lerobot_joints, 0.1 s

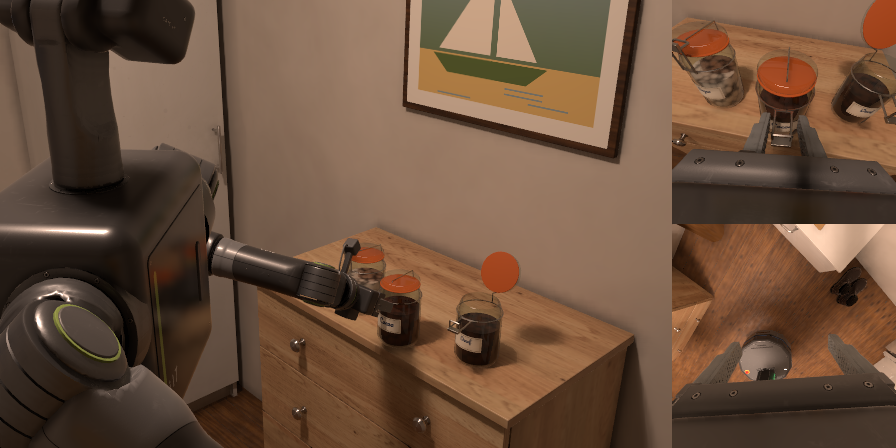R joints 48 11 67 13 -114 8, 641 -234 168, 0 0 -100, 0 -100 0, 110. L joints -25 51 114 -12 -64 84, 364 599 116, 52 67 -53, 79 -61 0, 34. Torso joints 936. Camera 360 -722 836, -6 92 -38, 100 6 0
{"right_j1.pos": 48.3, "right_j2.pos": 11.1, "right_j3.pos": 67.3, "right_j4.pos": 13.3, "right_j5.pos": -114.3, "right_j6.pos": 8.0, "right_grip.pos": 100, "left_j1.pos": -25.2, "left_j2.pos": 51.4, "left_j3.pos": 113.5, "left_j4.pos": -11.5, "left_j5.pos": -63.7, "left_j6.pos": 84.5, "left_grip.pos": 31, "t1.pos": 936.0}

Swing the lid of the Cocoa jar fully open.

{"right_j1.pos": 48.2, "right_j2.pos": 11.2, "right_j3.pos": 67.4, "right_j4.pos": 13.4, "right_j5.pos": -114.4, "right_j6.pos": 8.0, "right_grip.pos": 100, "left_j1.pos": -23.8, "left_j2.pos": 52.8, "left_j3.pos": 111.3, "left_j4.pos": -11.8, "left_j5.pos": -62.5, "left_j6.pos": 85.1, "left_grip.pos": 31, "t1.pos": 935.9}
